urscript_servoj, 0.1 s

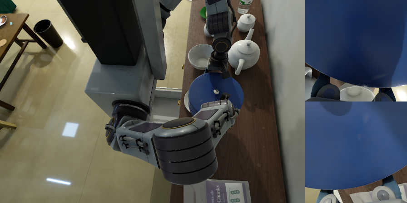R joints 144 17 34 130 21 -19 102, 303 -102 936, 1 22 -98, 100 0 1, 72. L joints 137 25 44 129 34 -18 99, 304 101 936, 0 -23 -97, -100 0 0, 72. Torso joints 455. Base. Camera 207 -338 1605, -20 41 -89, 98 16 -14
servoj([2.5173, 0.2940, 0.5857, 2.2675, 0.3603, -0.3320, 1.7779]) # right
rq_move(0) # right
servoj([2.3913, 0.4348, 0.7683, 2.2553, 0.5937, -0.3163, 1.7253]) # left
rq_move(0) # left
set_torso([0.455])
set_base([0.000, 0.000, 0.0000])

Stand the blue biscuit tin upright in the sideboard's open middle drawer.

servoj([2.5494, 0.3058, 0.6242, 2.3870, 0.3469, -0.2625, 1.8538]) # right
servoj([2.4175, 0.4508, 0.8039, 2.3772, 0.5781, -0.2578, 1.8176]) # left
